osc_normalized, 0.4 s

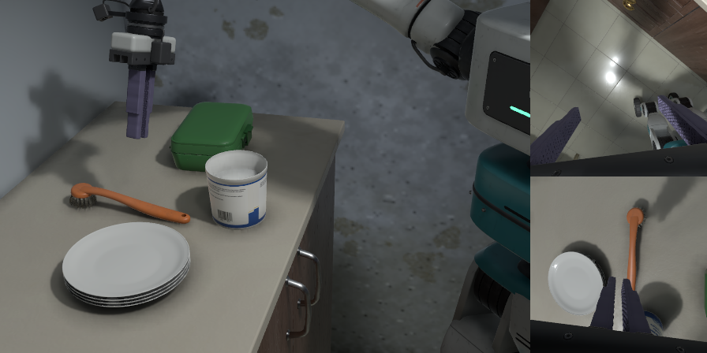R 532 -515 167, 27 17 -95, -78 -55 -32, 11. L 419 335 301, 0 0 -100, 0 -100 0, 128. Camera 850 528 669, -42 -76 -49, -87 49 -3

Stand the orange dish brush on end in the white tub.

[0.001, 0.014, -0.122, -0.096, 0.036, 0.015, 0.38, 0.000, 0.000, 0.000, 0.000, 0.000, 0.000, -1.00]
